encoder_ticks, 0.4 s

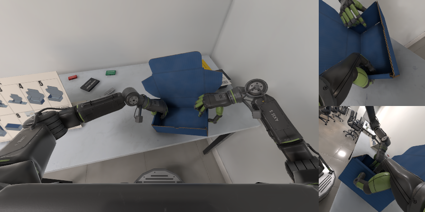R joints 19 45 -15 103 -80 84 119, 387 -195 927, -4 30 -95, 4 95 30, 6, tips 55 30 95, 17 51 125, 5 51 88, -11 47 86, -28 45 80. L joints 52 31 -76 95 76 -45 -27, 427 -10 836, 1 -12 -99, -17 98 -12, 4, tips 3 -29 123, 21 -45 122, 6 -51 124, -14 -58 123, -28 -74 109. Torso joints 460. Base. Head 0 55. Camera 95 -1 1418, 57 0 -82, 0 -100 0
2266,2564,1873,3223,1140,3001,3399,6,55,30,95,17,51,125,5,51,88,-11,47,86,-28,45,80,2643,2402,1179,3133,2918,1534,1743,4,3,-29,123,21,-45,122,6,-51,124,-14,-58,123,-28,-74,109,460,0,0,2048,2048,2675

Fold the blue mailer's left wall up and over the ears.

2179,2559,1911,3325,1057,2849,3503,0,18,43,70,17,47,124,6,43,70,-10,42,61,-23,40,53,2644,2395,1163,3155,2855,1521,1816,0,16,-53,119,21,-45,122,5,-42,120,-12,-46,118,-28,-75,109,460,0,0,2048,2049,2675
